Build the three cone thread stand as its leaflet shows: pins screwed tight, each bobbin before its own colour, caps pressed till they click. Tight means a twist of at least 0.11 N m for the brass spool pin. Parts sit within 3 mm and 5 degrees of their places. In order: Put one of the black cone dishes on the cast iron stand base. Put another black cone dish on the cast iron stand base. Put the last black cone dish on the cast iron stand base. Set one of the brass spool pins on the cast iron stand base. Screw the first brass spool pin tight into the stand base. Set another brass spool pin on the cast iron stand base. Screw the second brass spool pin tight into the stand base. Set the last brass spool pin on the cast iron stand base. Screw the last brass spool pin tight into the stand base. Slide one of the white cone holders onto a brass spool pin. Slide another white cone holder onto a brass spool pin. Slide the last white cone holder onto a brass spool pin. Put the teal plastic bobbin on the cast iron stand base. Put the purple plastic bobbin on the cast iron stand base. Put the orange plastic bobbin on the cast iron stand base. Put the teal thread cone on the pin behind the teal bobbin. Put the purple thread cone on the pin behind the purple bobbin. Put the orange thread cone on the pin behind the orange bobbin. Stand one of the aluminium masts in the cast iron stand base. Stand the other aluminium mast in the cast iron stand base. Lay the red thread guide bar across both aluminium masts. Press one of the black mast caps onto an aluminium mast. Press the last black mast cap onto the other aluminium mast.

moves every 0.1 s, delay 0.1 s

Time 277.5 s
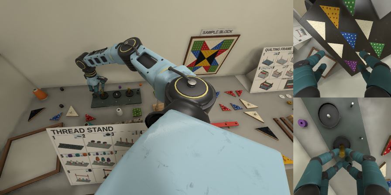C552 R424640373499600498469498405007t518488630i519512630m481506630r481496630e491558347 L385579202500600501446501416081t518548631i519452631m481451631r481548631e425536137 E436552

R504500504500527501500
R504499504500527500500
R504499503500526500500
R504500503500526500500i499474485
R504499503500526500500i499474485
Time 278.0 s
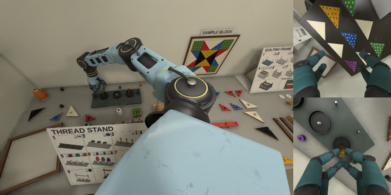C552 R425640375498600498438497422007t518488630i519512630m481506630r481496630e492558347 L385579202500600501446501416081t518548631i519452631m481451631r481548631e425536137 E436552

R505499502500526500500t501516493i499474485
R505499502500526500500i499474485
R505500502500526500500i499474485e500497500
R505500502500526500500i499474485
R505499501500526500500i499474485
